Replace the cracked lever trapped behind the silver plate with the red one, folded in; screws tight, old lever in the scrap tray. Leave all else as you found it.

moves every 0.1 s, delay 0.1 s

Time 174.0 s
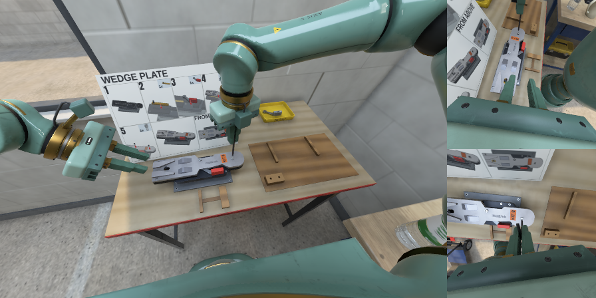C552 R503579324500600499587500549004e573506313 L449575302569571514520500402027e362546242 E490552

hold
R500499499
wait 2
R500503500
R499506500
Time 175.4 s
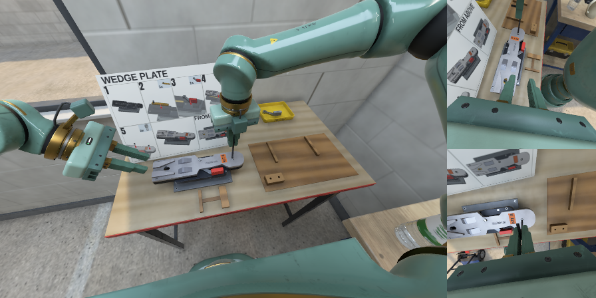C552 R504582324500600499599500517004e573508314 L449576302569571514520500402027e362546242 E490552

R502504499500536500500
R502505499500539500500
R502505499500541500500
R502505499500542500500
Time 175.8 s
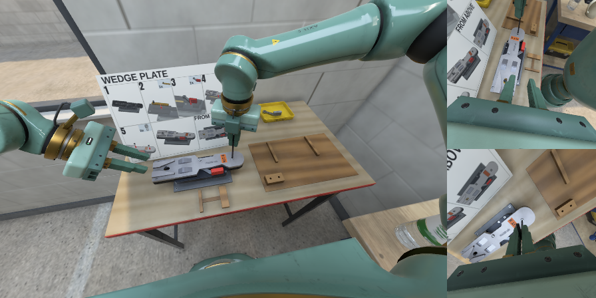C552 R505582324500600500592500461004e574510314 L449576302569571514520500402027e362546242 E490552

R502505498500542501500
R502505498500542501500
R502505498500541501500
R501505497500541500500
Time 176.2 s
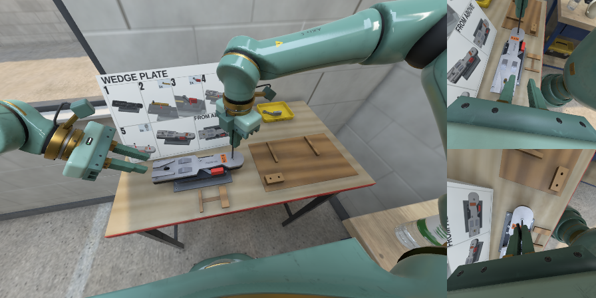C552 R506582323499600500552501414004e575512315 L449576302569571514520500402027e362546242 E490552

R500505497500542500500
R500505498499542500500
R500505498499542501500
R500505498500542501500
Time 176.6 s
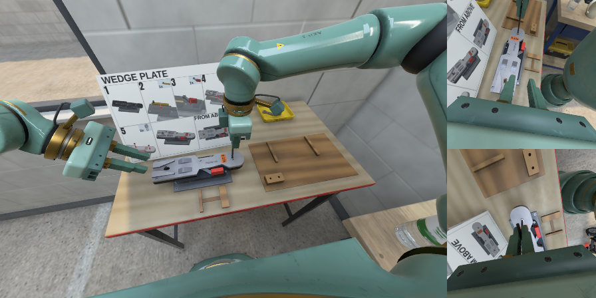C552 R506582321500600500492500400004e576514315 L449576302569571514520500402027e362546242 E490552

R499505498500541500500
R499505498500541500500
R499505498500542500500
R499505499500542501500
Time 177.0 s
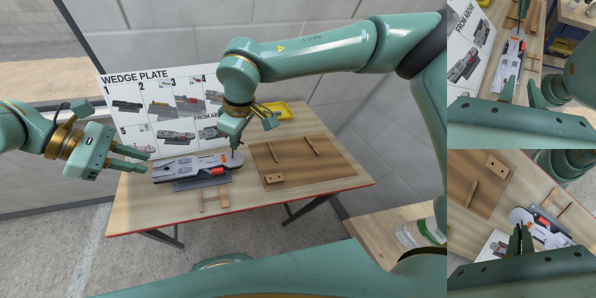C552 R505582320500600501435501424004e576517316 L449576302569571514520500402027e362546242 E490552

R498505499500542501500
R498505499500542500500
R498504500500541500500
R498504500500541500500
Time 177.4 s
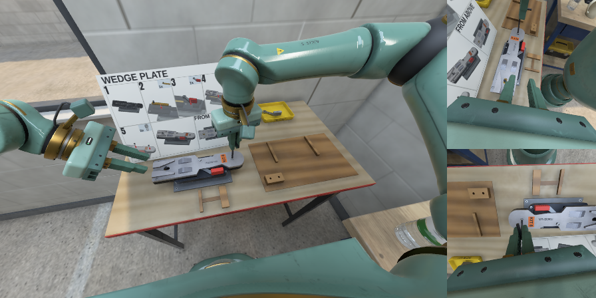C552 R504582320501600501403501476004e576520317 L449576302569571514520500402027e362546242 E490552

R498504500500542501500
R498505500500542501500
R498505501500542500500
R498505501500542500500
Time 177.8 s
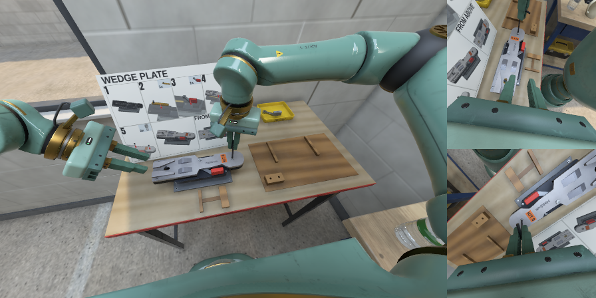C552 R503583320501600501407501537004e575524317 L449576302569571514520500402027e362546242 E490552

R498503501500542500500
R499502501500541500500
R499502502500541501500e499508501
R499502502500542500500
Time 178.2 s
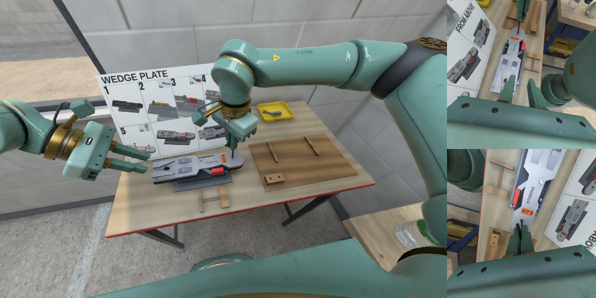C552 R502583321501600500446500584004e575527318 L449575302569571514520500402027e362546242 E490552

R499502502500543500500
R500502502500541500500
R500502501500531501500
R500502501500521500500
